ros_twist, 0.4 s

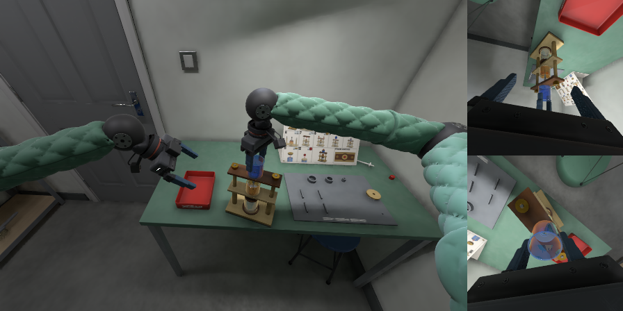R 587 -137 283, 0 0 -100, -64 76 0, 58. L 559 70 304, 9 -65 -75, 99 -3 15, 109. Base. Camera 147 -9 692, 76 -9 -64, -12 -99 0

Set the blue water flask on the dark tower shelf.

right_twist: {linear: {x: 0.000, y: 0.001, z: 0.000}, angular: {x: 0.00, y: 0.00, z: 0.00}}
right_gripper: {position: 0.076}
left_twist: {linear: {x: 0.000, y: 0.000, z: 0.000}, angular: {x: 0.00, y: 0.00, z: 0.00}}
left_gripper: {position: 0.109}
cmd_vel: {linear: {x: 0.000, y: 0.000}, angular: {z: 0.000}}
